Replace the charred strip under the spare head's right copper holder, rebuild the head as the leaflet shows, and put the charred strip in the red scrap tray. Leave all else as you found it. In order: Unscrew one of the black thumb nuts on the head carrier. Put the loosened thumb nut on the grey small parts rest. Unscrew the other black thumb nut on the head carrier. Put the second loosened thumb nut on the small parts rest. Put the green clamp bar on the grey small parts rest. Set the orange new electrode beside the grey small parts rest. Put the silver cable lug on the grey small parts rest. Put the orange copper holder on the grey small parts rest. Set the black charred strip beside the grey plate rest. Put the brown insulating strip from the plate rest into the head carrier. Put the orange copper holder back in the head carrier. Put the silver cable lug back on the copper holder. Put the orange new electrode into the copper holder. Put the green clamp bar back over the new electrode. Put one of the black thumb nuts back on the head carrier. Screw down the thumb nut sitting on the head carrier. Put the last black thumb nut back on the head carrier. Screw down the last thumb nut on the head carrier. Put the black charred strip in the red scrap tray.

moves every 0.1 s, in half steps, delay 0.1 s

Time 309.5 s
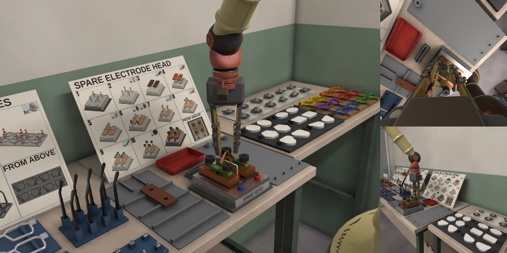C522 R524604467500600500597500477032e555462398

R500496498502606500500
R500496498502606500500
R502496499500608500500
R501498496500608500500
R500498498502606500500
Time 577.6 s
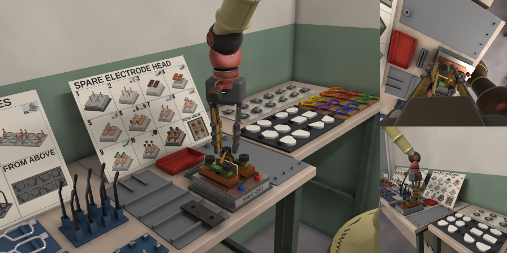C522 R524604467500600500597500475032e556463397

R502496500500398500483
R502498500500430500500
R502498499500466500500
R502496499500488500500
hold
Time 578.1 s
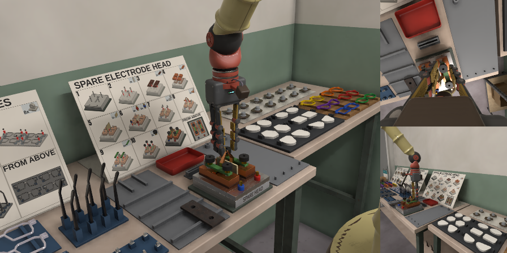C522 R524604468500600500589500546028e556463397

hold
hold
hold
hold
hold
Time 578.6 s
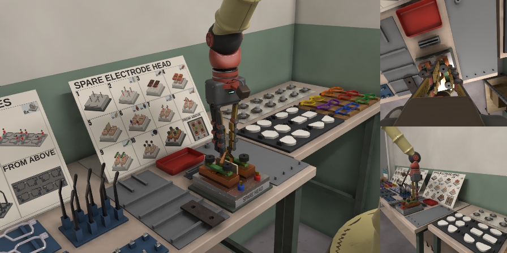C522 R524604467500600500588500547023e555463397

R502494499
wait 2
R502494499500546500500
R502494499500592500500
R502494499500608500500
R502494499500608500500
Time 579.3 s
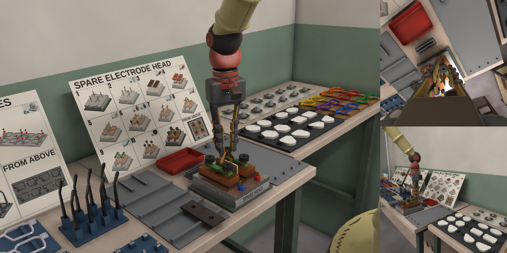C522 R524604467500600500600500506023e556463397

R502494499500610500500
R502494499502610500500
R502494499502610500500
R500494498500610500500
R500494498500610500500
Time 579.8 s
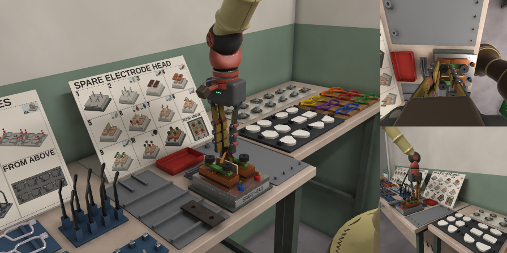C522 R524604467500600500565500424023e556463397

R500494500500610500500
R500494500500610500500
R502494500502608500500
R502494500502608500500
R502494500502602500515
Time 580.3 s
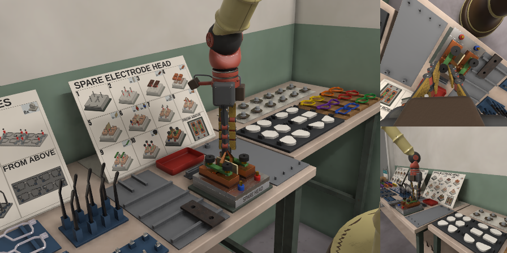C522 R524604467500600500469500405023e555463397

R502494500500566500509
hold
hold
hold
hold
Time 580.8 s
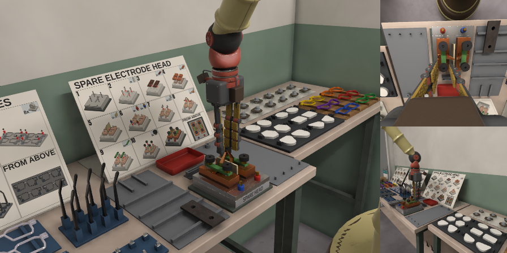C522 R523604467500600500427500431032e556463397

R502496499502492500500
R502496499500456500500
R503498497500416500500
R502498499500396500500
R502496499500392500500
